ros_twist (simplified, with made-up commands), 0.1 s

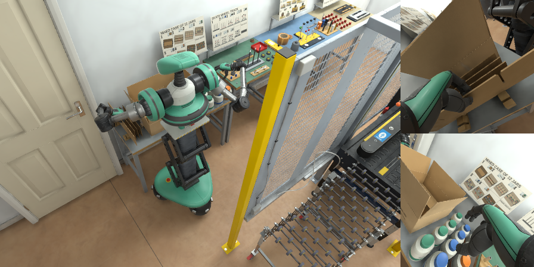R 209 -490 343, 31 15 -94, 85 39 35, 65, tips 15 7 124, 24 87 125, 6 87 125, -10 40 66, -21 39 60. L 412 296 130, 0 -4 -100, -1 100 -4, 0, tips 15 -40 124, 23 -53 126, 6 -54 125, -10 -43 56, -22 -41 51. Base. Camera -1105 673 1765, 51 -38 -78, -59 -81 1

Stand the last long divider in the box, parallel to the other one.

right_twist: {linear: {x: 0.000, y: 0.000, z: 0.000}, angular: {x: 0.00, y: 0.00, z: 0.00}}
right_gripper: {position: 0.065}
right_thumb: {thumb_x: 0.000, thumb_y: 0.000, thumb_z: 0.000}
right_index: {index_x: 0.000, index_y: 0.000, index_z: 0.000}
right_middle: {middle_x: 0.000, middle_y: 0.000, middle_z: 0.000}
right_ring: {ring_x: 0.000, ring_y: 0.000, ring_z: 0.000}
right_little: {little_x: 0.000, little_y: 0.000, little_z: 0.000}
left_twist: {linear: {x: 0.001, y: -0.001, z: 0.221}, angular: {x: 0.00, y: 0.00, z: 0.00}}
left_gripper: {position: 0.000}
left_thumb: {thumb_x: 0.000, thumb_y: 0.000, thumb_z: 0.000}
left_index: {index_x: 0.000, index_y: 0.000, index_z: 0.000}
left_middle: {middle_x: 0.000, middle_y: 0.000, middle_z: 0.000}
left_ring: {ring_x: 0.000, ring_y: 0.000, ring_z: 0.000}
left_little: {little_x: 0.000, little_y: 0.000, little_z: 0.000}
cmd_vel: {linear: {x: 0.000, y: 0.000}, angular: {z: 0.00}}
